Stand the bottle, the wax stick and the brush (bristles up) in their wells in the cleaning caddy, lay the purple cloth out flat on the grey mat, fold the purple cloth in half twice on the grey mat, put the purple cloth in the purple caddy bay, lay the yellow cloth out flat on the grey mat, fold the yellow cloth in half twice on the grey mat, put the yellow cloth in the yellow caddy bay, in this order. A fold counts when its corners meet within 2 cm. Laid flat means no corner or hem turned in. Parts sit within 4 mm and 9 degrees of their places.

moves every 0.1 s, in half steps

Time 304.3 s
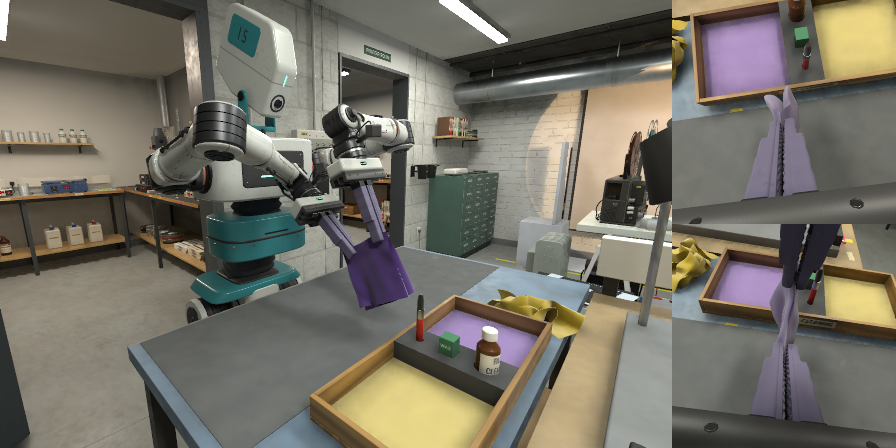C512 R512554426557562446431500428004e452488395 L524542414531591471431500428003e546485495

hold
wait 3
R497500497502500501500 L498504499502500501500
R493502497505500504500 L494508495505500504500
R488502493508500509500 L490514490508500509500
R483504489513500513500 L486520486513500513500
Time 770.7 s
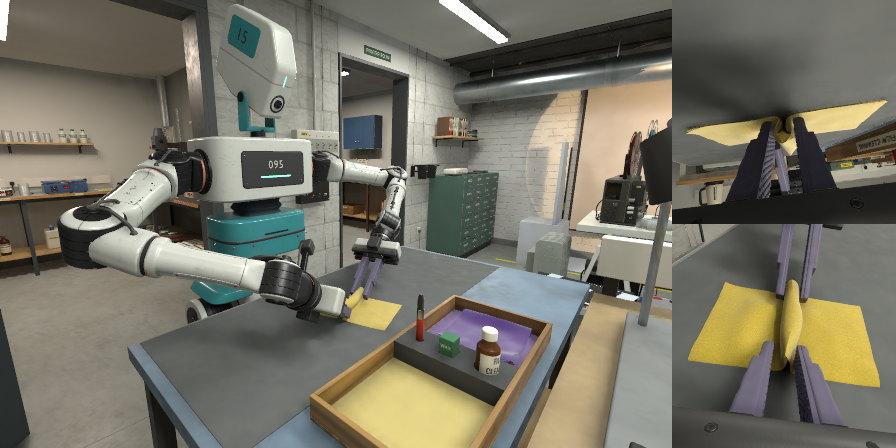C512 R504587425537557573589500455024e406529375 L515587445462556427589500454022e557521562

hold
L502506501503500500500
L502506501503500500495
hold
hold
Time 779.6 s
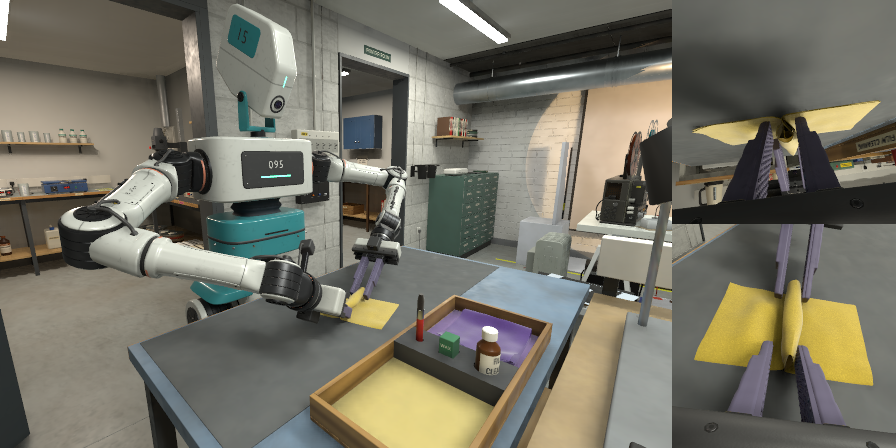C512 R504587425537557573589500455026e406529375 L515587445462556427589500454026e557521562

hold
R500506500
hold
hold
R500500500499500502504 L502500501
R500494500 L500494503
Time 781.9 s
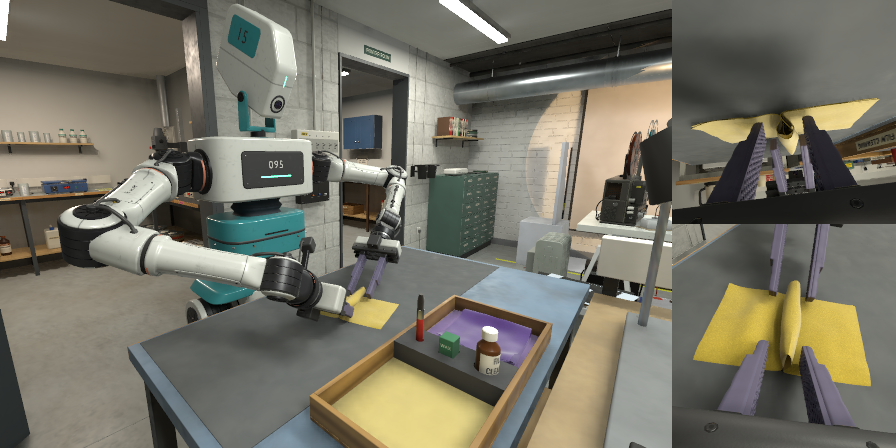C512 R504586425537557573589500455042e406529375 L516586445462557427589501454042e556520563

hold
R500502500 L501502498
R500506500 L501506498
R500508500 L498508499
R500506500 L498508499
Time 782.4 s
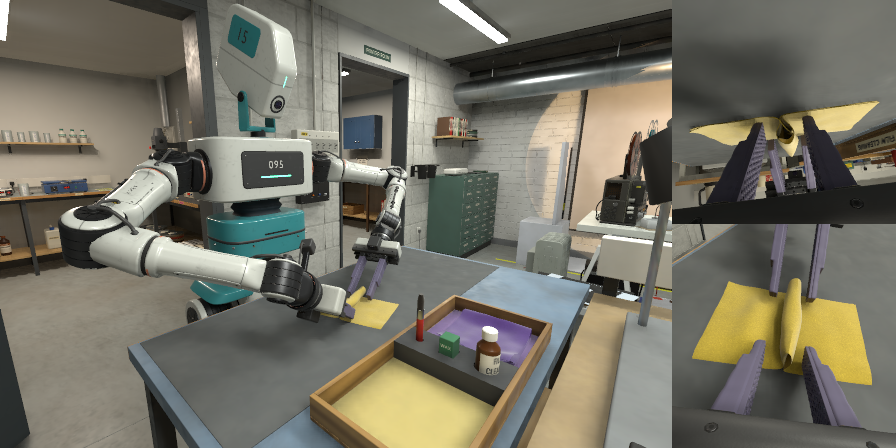C512 R504587425537557573589500455042e406529375 L516587445462557427589501454042e557521562

R500506500
hold
hold
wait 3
R500506500500500500495 L499506502503500500495
hold
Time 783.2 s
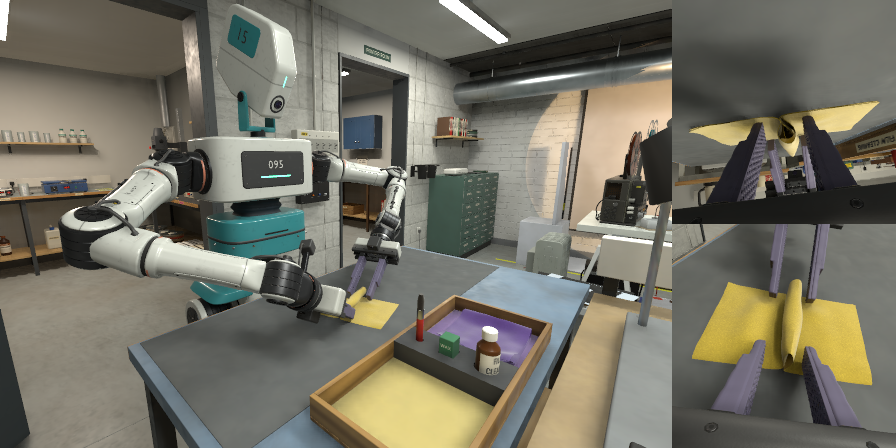C512 R504587425537557574589500455042e406529375 L516587445462557427589500454042e557521562

hold
hold
L500506500500500500495
R500506500497500500495
L502506501502500501495
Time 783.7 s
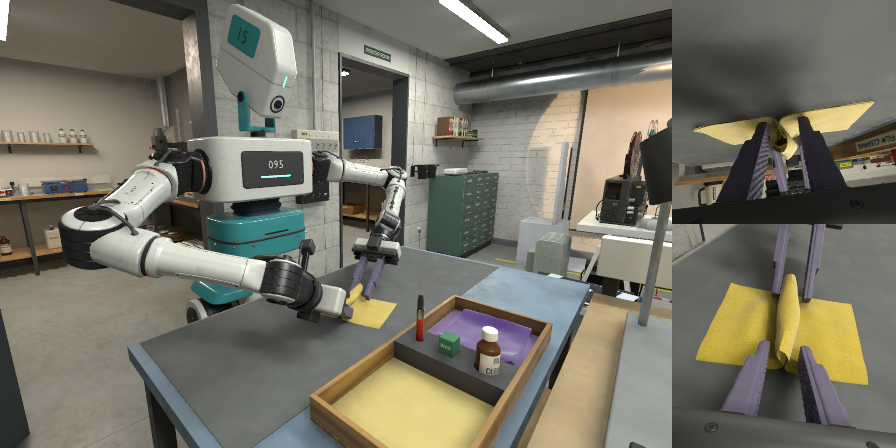C512 R504587425537557573589500455032e406529375 L515587445462556427589500454027e557521562

R500506500499500502495
L500506503503500500495
R500506500500500500495
hold
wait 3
R498502499 L502502501
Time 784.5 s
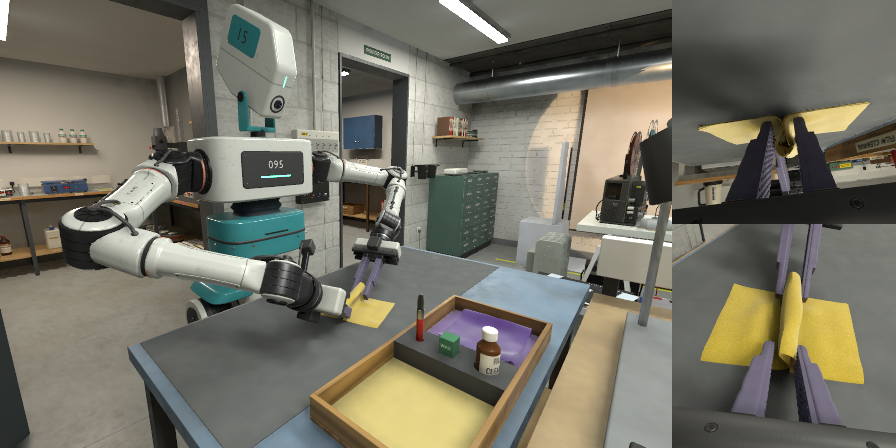C512 R504587425537557573589500455022e406529375 L515587445462557427589501454022e557521562

R498500499 L502498501
R497498497 L500496503
R495496496 L500494503
R497496495 L502496504
R497498495 L503500505
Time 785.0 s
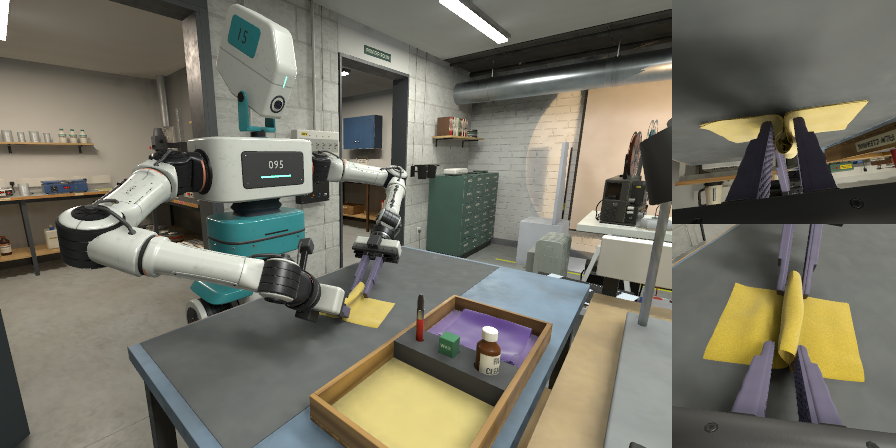C512 R503586424537557573589500455022e406529375 L516586446462557427589501454022e556520563

R497500495
hold
R501504498 L499504502
R501508498 L499506502
R500508500 L500506500
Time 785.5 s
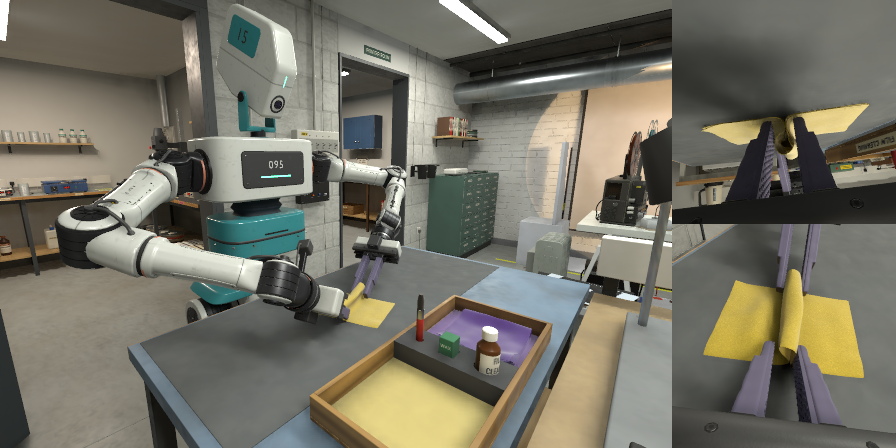C512 R503587423537557573589500455022e405529375 L516587446462557427589501454022e556521564

R500506500 L500506500
hold
hold
hold
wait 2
R499506502499500502495 L500506500500500500495
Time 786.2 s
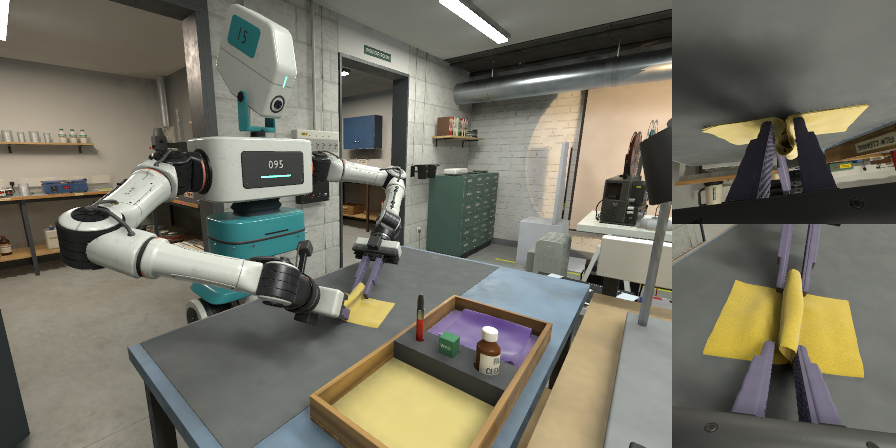C512 R503587423537557573589500455022e405529375 L516587446462557427589501454022e556521564

hold
hold
hold
hold
R500506500499500502495 L502506501503500500495
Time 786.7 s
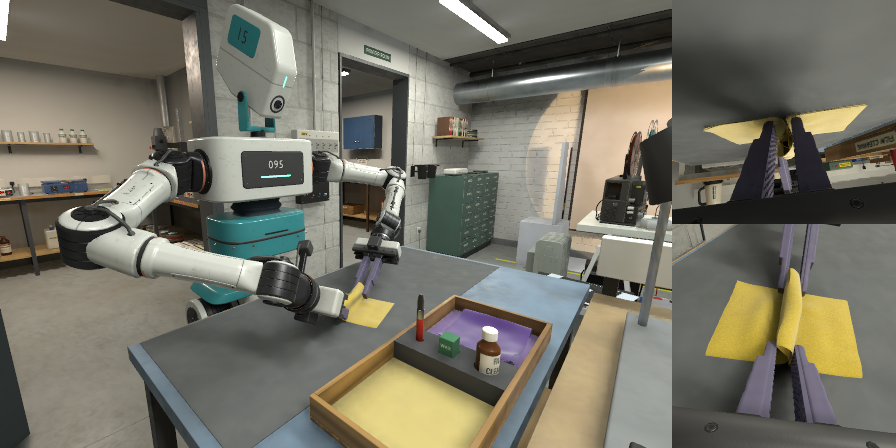C512 R503587423537557573589500455013e405529375 L516587446462556427589501454013e556521564

hold
hold
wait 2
R500506500500500500496 L500506503501500498496
hold
R498506499499500502497 L502504501503502500497
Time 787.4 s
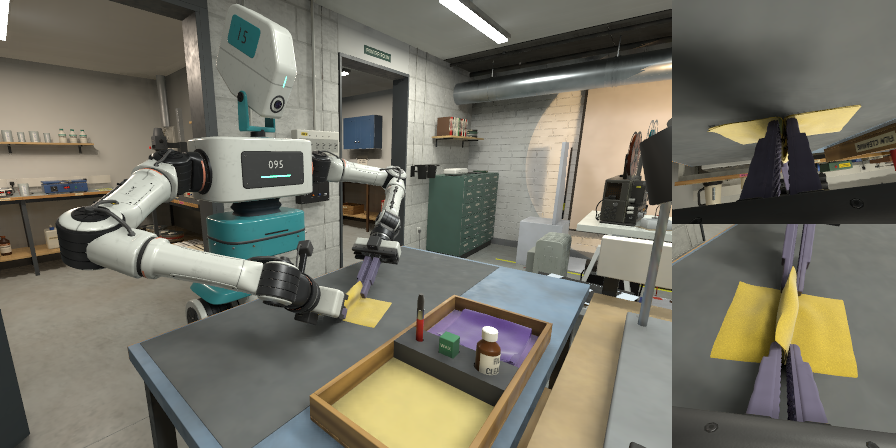C512 R503587423537557573589500455007e405530375 L516587446462557427589500454008e556521564

hold
hold
hold
R497506500499500502497 L500504500500500500497
hold
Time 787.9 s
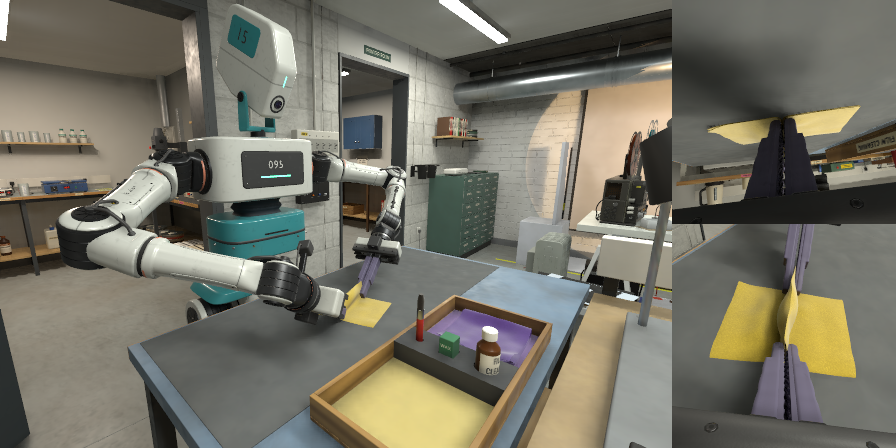C512 R503587423537557573589500455003e405529375 L516587446461557427589501454003e556521563

hold
R500506500500500500504 L502506501501500498504
L502504501
R497502500 L502500501
R499496502499500502500 L502496501
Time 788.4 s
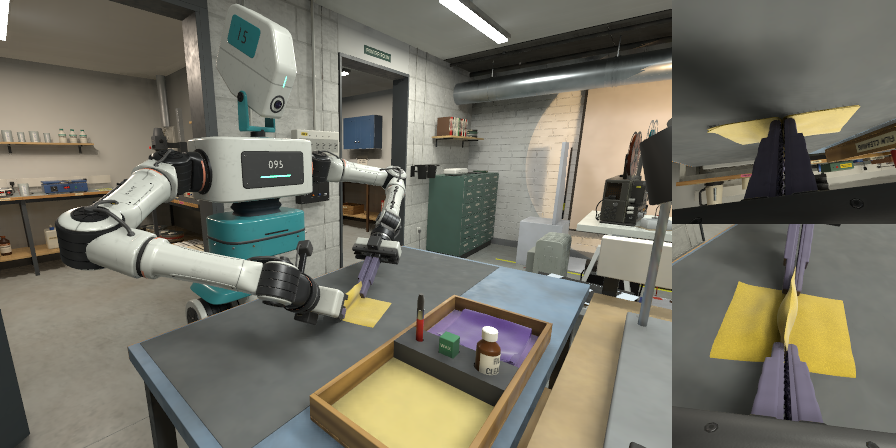C512 R503587423537557573589500455003e405529375 L516587446462557427589500454003e556521564

R499486502 L500484500
R500474500 L500474497
R500464500e497478495 L501466498
R500460503 L500462500
R497462503 L499462502
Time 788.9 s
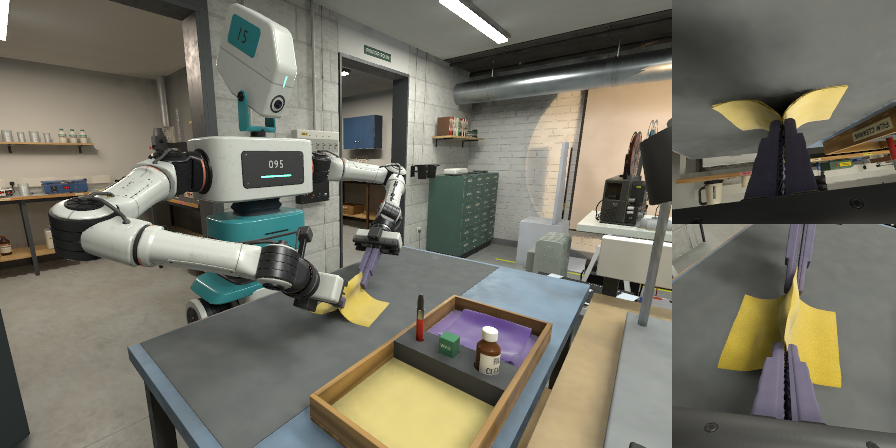C512 R503580423537558573589500455003e404525374 L516580446462557427589500454003e556518565

R496462505502500501500 L497462500500502503500
R493462505503502503500 L496462502502502504500
R489464507503504505500 L493464505503504505500
R485466509505504507500 L489468507502506507500e500486503
R483468512505506507500 L487470510504506508500
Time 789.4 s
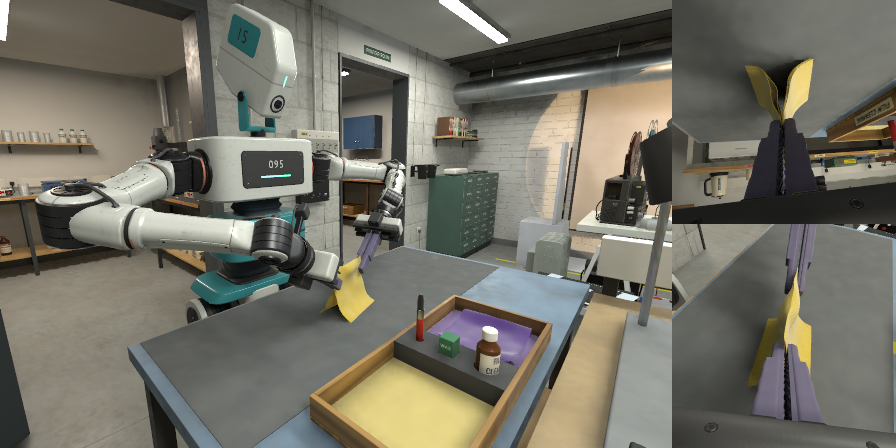C512 R500569425537557573588504452003e401521373 L515570447458557430587505451003e556514567

R481472513505506509500 L486470511505508509500
R477474515507506511500 L483472512507508511500
R475482521508508512500 L481480513508508512500
R471488523510510513500 L476488517510510513500
R469494526511508514500e474488500 L474494520511510514500
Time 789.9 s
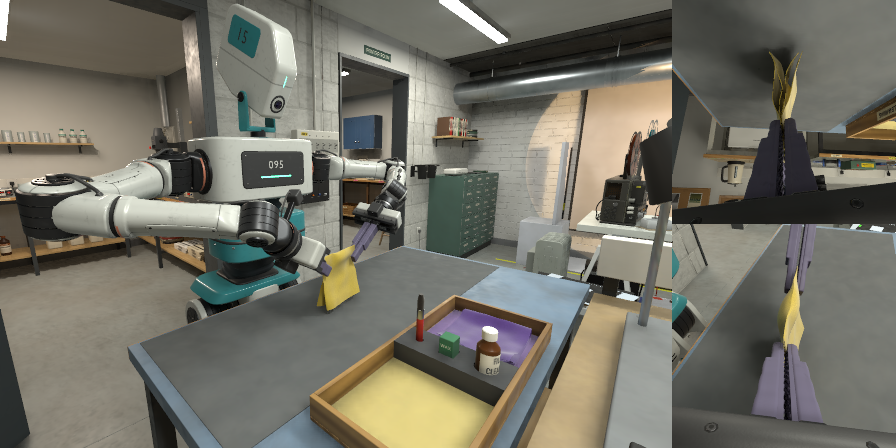C512 R495564429537557574583515447003e395517373 L510563451448557436583516447003e556513567

R466498526513508516500 L474500523511510514500
R464500528513510516500 L472502521510510516500
R464500528513510516500 L471500520512510517500
R464500528513508516500 L471498523513510516500
R466498529513508516500 L471498523513510516500
